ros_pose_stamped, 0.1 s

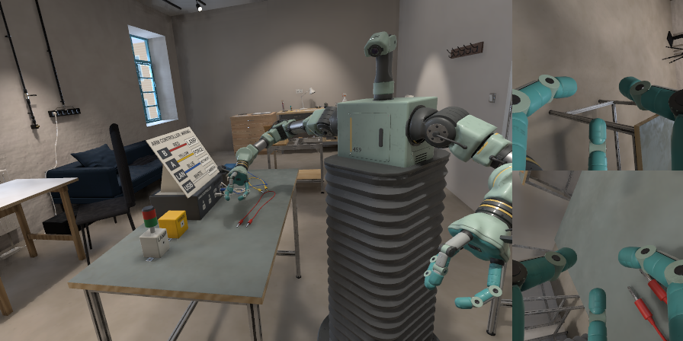R 435 -404 133, 65 58 -48, -38 -30 -88, 45, tips 0 -30 147, 27 15 147, -26 15 146. L 465 421 188, 78 -14 -62, 61 -11 79, 46, tips 0 31 147, 26 -15 146, -27 -15 146. Base. Camera 949 618 546, -51 -82 -27, -83 55 -9
right_pose: {position: {x: 0.4355, y: -0.4042, z: 0.1332}, orientation: {x: -0.781, y: 0.361, z: -0.202, w: 0.467}}
right_gripper: {position: 0.0446}
right_thumb: {thumb_x: 0.0000, thumb_y: -0.0303, thumb_z: 0.1465}
right_index: {index_x: 0.0266, index_y: 0.0150, index_z: 0.1468}
right_middle: {middle_x: -0.0261, middle_y: 0.0149, middle_z: 0.1464}
left_pose: {position: {x: 0.4653, y: 0.4213, z: 0.1882}, orientation: {x: 0.688, y: 0.578, z: 0.281, w: 0.336}}
left_gripper: {position: 0.0456}
left_thumb: {thumb_x: 0.0000, thumb_y: 0.0310, thumb_z: 0.1467}
left_index: {index_x: 0.0265, index_y: -0.0150, index_z: 0.1465}
left_middle: {middle_x: -0.0268, middle_y: -0.0155, middle_z: 0.1463}
base: {forward: 0.0000, left: 0.0000, turn_left: 0.000}

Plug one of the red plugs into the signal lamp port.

right_pose: {position: {x: 0.4015, y: -0.4164, z: 0.1085}, orientation: {x: -0.805, y: 0.374, z: -0.166, w: 0.429}}
right_gripper: {position: 0.0441}
right_thumb: {thumb_x: 0.0000, thumb_y: -0.0310, thumb_z: 0.1462}
right_index: {index_x: 0.0267, index_y: 0.0142, index_z: 0.1471}
right_middle: {middle_x: -0.0258, middle_y: 0.0148, middle_z: 0.1468}
left_pose: {position: {x: 0.4650, y: 0.4214, z: 0.1884}, orientation: {x: 0.688, y: 0.578, z: 0.281, w: 0.336}}
left_thumb: {thumb_x: 0.0000, thumb_y: 0.0314, thumb_z: 0.1466}
left_index: {index_x: 0.0259, index_y: -0.0146, index_z: 0.1463}
left_middle: {middle_x: -0.0268, middle_y: -0.0154, middle_z: 0.1464}
